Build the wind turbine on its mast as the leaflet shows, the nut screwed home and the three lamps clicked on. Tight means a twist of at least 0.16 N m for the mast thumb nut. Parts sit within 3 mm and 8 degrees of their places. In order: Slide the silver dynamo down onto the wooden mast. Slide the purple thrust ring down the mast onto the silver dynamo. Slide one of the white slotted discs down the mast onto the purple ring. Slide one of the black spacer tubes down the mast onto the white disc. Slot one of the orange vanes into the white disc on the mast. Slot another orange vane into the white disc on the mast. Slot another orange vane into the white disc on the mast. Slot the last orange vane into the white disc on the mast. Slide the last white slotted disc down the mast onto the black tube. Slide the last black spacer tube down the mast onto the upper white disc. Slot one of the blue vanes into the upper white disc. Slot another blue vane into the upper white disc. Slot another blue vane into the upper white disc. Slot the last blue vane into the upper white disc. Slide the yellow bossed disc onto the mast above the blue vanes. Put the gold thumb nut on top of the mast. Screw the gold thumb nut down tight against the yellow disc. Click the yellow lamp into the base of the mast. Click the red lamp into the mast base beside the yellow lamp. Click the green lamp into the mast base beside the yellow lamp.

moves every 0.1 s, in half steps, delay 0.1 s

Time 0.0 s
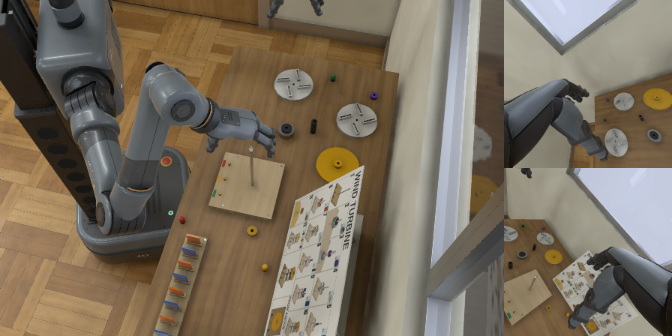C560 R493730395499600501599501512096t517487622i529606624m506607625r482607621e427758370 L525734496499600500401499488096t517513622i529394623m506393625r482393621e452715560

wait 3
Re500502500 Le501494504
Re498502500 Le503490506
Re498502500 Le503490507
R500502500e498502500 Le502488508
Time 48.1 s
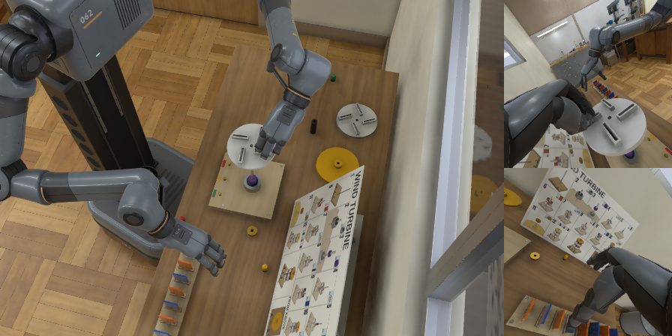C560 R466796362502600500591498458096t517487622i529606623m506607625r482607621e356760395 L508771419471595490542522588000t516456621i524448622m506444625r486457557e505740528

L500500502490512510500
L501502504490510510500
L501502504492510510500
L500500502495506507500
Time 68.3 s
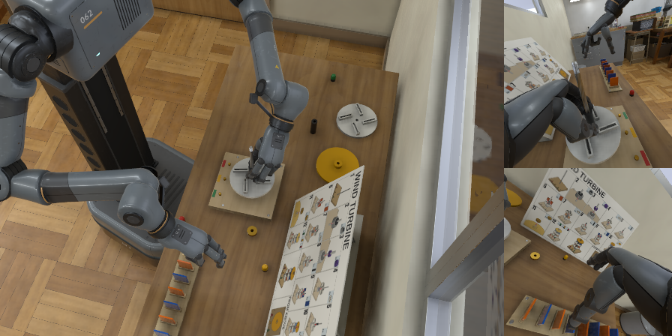C560 R466796362502600500591498458096t517487622i529606623m506607625r487540568e356761395 L500807425455589492503510599028t517475623i526431625m506431625r487460566e495753536

R500504508500480498500t500510502i499491501m500490500 L511482502
R499508515500464498500t500510501i499488501m500488500 L527470503500496500500
R498516519500448498500t500512500i499488500m500488500 L548462507500492498500
R498520521499438496500t500512500i499489500m500488500 L563466522503482493500t500496500i500504500m500505500
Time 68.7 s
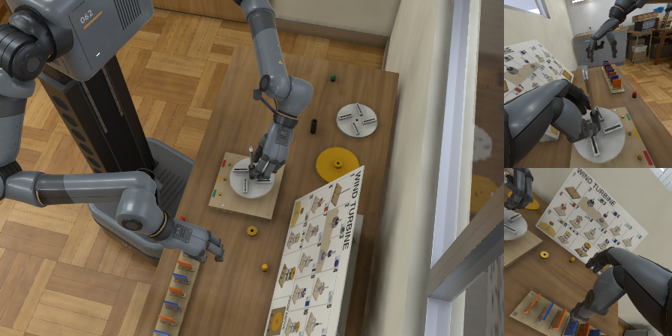C560 R465798365503600500598497482077t517499624i528593625m506594625r487540567e353756391 L506802426456589491500510599028t517475623i526431625m506431625r487460566e496751537

R499518525501432496500t500512500i499489500m500488500 L575476549504462489500i500505500
R497516525501430496500t500514500i499489500m500488500 L572490576507444484500t500496500i500505500m500505500
R495516525501430496500t500513500i499489500m500488500e523476471 L562494588509436482500t500497500i500504500m500503500
R493518526502430498500t500511500i499488500m500488500e535490479 L546494589511436482500t500499500i500501500
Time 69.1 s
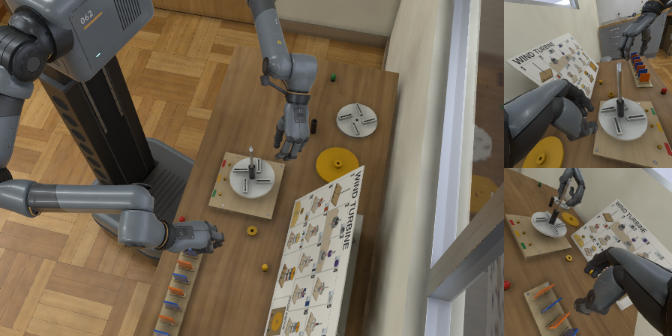C560 R465802370506600502594494532046t517515624i526578625m506579625r487540567e355749383 L521798440470594482465507594018t517471623i525436625m506437625r487460566e494747554

R495518525504430497500t500509500i499488500m500488500 L532496592513434483500t501493498i500504499m500504498r500500499
R496520523504430497500t500509500i499487500m500488500 L520496592515434485500t500498500i500501500m500501500r500500501e422534562
R498520523504428497500t500509500i499494500m500495500 L511496596518434486500t500496499i500503499m500503499r500500499e422534550
R499520525504430499500t500508500i500495500m500495500 L501496600518434488500t501491497i500505498m500505498r500500497
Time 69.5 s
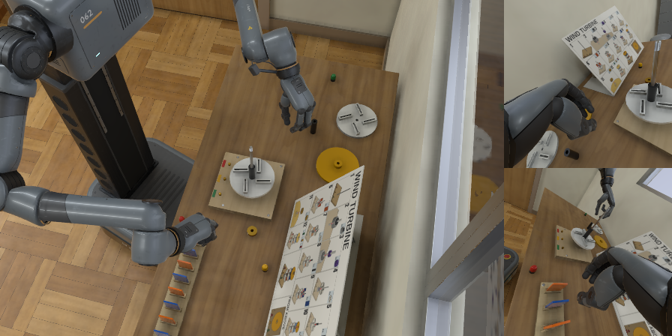C560 R464806375506600507565491575021t517527624i525564625m506565625r487540567e365748379 L526797461490598483426504567011t517467623i525439624m506439624r487460566e479752568

R499518525504434499500t500505499i500495499m500496499 L489496602520434490500t500502501i500499501m500498501r500500501
R498516523504442499500t499500500i500498500m500499500 L481496600521438492500i500497501m500496501r500500502
R499512516502454500500t500502499i500498499m500498499 L474496589518446497500t499506502
R500508510500470500500t501512497i500494498m500494498r500500498 L475498570516456499500
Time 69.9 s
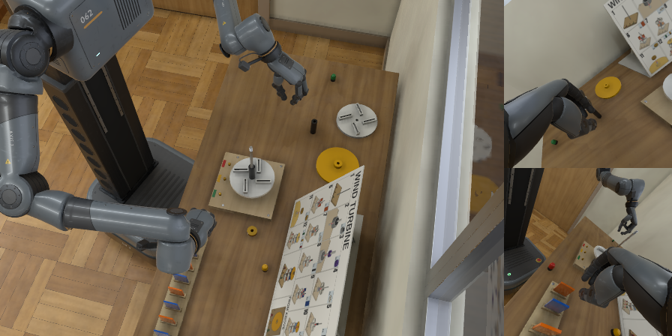C560 R464810380503599511528489595014t517531623i525560625m506562624r487540567e377749378 L522795482501600493404503529013t517468623i525438624m506438624r487460567e466756575

R501504506500486502500t500499500i500501500m500501500r500499500 L479500551512468500500
R498502502500496502500t501505499i500498500m500498500r500500499 L484502534508480500500
R500500500t499495502i500504501m500503501r500500501 L491502516506490501500
Rm500501501
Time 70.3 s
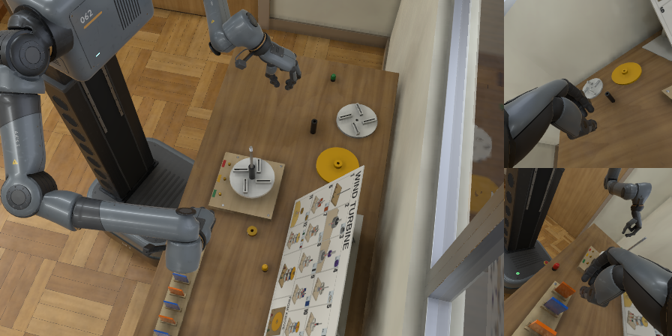C560 R464810381502599511522489597007t517536622i525559624m506560624r487540566e380749378 L519795490502600500401502513014t517468623i525438624m506437624r487460567e462757576

hold
hold
R496512499
R487526498
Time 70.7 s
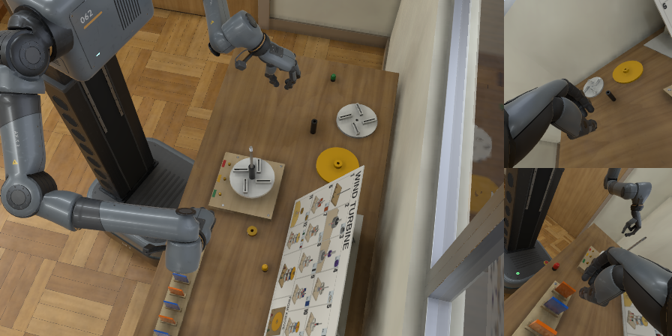C560 R463811381502599511522489597013t516532624i525561624m506562625r487540567e380749378 L519795490502600500401502513014t517468623i525438624m506437624r487460567e462757575

R480536500
R478536500
R482532501
R490524502
